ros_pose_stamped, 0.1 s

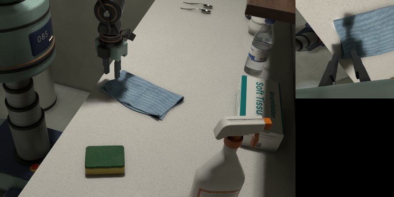R 478 -132 38, 3 -1 -100, 96 -29 3, 30. Camera 782 -893 670, -18 73 -66, 95 29 7
pose: {position: {x: 0.4782, y: -0.1317, z: 0.0382}, orientation: {x: 0.805, y: 0.594, z: 0.008, w: 0.013}}
gripper: {position: 0.0303}

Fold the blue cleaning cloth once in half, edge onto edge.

pose: {position: {x: 0.4758, y: -0.1327, z: 0.0374}, orientation: {x: 0.804, y: 0.595, z: 0.009, w: 0.010}}
